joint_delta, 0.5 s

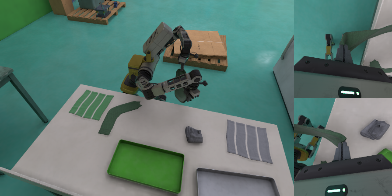R joints 141 54 -115 76 -63 115 -21, 419 -373 992, -4 4 -100, 67 -74 -5, 2. L joints 138 4 -97 79 -42 94 -118, 337 -60 993, -1 -5 -100, -24 -97 5, 2. Torso joints 182. Base. Camera 361 -1167 1822, -19 65 -74, 96 27 0

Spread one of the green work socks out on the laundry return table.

R500500500500500499499498 L500500500500500500500498 B362500500
